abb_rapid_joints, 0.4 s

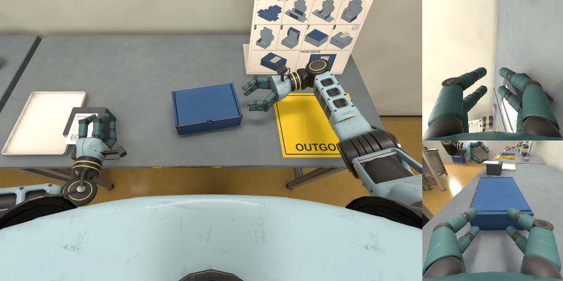R joints 37 27 -29 54 107 -92 -9, 504 -135 906, -17 92 -35, 98 18 0, 49, tips 19 -33 131, 19 32 131, -19 33 131, -19 -33 131. L joints 57 90 -126 137 -63 -73 130, 380 327 951, 98 8 -17, -17 -3 -98, 20, tips 19 18 131, 19 -18 131, -19 -17 131, -19 18 131. Torso joints 741. Base. Head 0 66. Camera 112 1 1418, 41 0 -91, 0 -100 0
T_ROB_R: MoveAbsJ [37.4,27.0,-29.4,53.9,107.3,-92.4,-9.2], vmax, fine, tool0;
T_ROB_R: g_MoveTo 48.8;
T_ROB_R: Set_thumb [18.7,-32.7,131.1];
T_ROB_R: Set_index [18.6,32.4,131.1];
T_ROB_R: Set_middle [-18.6,32.8,130.7];
T_ROB_R: Set_ring [-18.6,-32.7,131.4];
T_ROB_L: MoveAbsJ [57.1,90.3,-126.0,136.9,-63.4,-72.6,129.6], vmax, fine, tool0;
T_ROB_L: g_MoveTo 19.8;
T_ROB_L: Set_thumb [18.6,18.3,131.1];
T_ROB_L: Set_index [18.6,-17.6,130.9];
T_ROB_L: Set_middle [-18.6,-17.5,130.9];
T_ROB_L: Set_ring [-18.6,18.1,130.9];
Set_torso [741.4];
Set_base [0.0,0.0,0.0];
Set_head [0.0,66.0];

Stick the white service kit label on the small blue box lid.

T_ROB_R: MoveAbsJ [47.0,29.0,-41.5,74.2,87.2,-87.3,17.1], vmax, fine, tool0;
T_ROB_R: g_MoveTo 14.3;
T_ROB_R: Set_thumb [18.8,-15.7,131.2];
T_ROB_R: Set_index [18.6,16.1,131.2];
T_ROB_R: Set_middle [-18.6,16.3,131.2];
T_ROB_R: Set_ring [-18.6,-15.5,131.5];
T_ROB_L: MoveAbsJ [41.4,101.9,-126.0,122.7,-91.8,-76.3,156.7], vmax, fine, tool0;
T_ROB_L: g_MoveTo 20.1;
T_ROB_L: Set_thumb [18.5,18.4,131.2];
T_ROB_L: Set_index [18.6,-17.9,131.0];
T_ROB_L: Set_middle [-18.6,-17.8,130.9];
T_ROB_L: Set_ring [-18.6,18.3,131.0];
